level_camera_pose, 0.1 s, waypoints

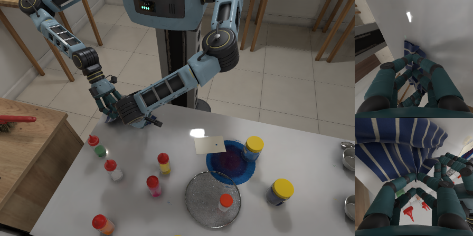R -261 662 517, 37 77 -52, 86 -50 -12, 0, tips 19 -3 131, 19 13 130, -19 11 131, -19 -1 131. L -161 680 508, -3 85 52, -43 46 -78, 0, tips 19 3 132, 19 -8 133, -19 -9 133, -19 4 133. Base. Camera 735, -3 80 59, 100 4 0
R435665379537577448586450488000t500500500i500500500m500500500r500500500 L460670377497585552457546422000t500500500i500500500m500500500r500500500 B500500500

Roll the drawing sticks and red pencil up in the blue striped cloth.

Rt500504499i500495498m500494498r500505497 L460670377497585552456546423000t500489495i500517492m500517492r500483491
